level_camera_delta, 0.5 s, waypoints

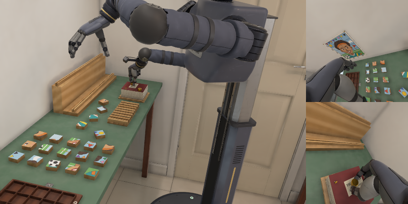R -69 605 1542, 0 100 0, -46 0 89, 8, tips 15 30 124, 16 62 126, 7 45 63, -10 43 56, -22 42 50. L -198 288 979, 0 100 0, 97 0 26, 96, tips 15 12 123, 21 -106 124, 4 -106 125, -13 -107 122, -28 -104 102. Base. Camera 1470, 3 42 91, 100 -8 0

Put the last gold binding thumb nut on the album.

R502508500500500500492t500506498i501494498m500500500r500500500l500500500 L500500500 B500500500
